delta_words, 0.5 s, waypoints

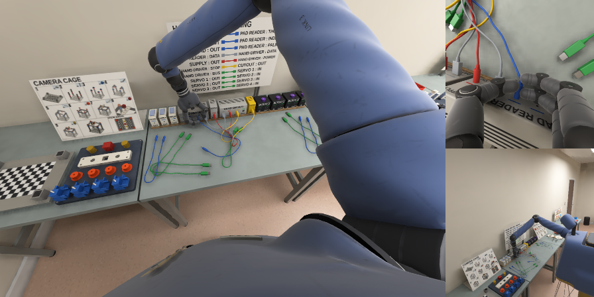R -137 577 650, 28 96 0, -89 26 -39, 1, tips 0 -13 158, 15 10 160, -15 11 160. Base. Head -12 52. Camera 614, 0 79 61, 100 0 0

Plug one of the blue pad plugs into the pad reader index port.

R left 1 up 2 tipaway 0 open 11t500494500i500507500m500505500 B500500500
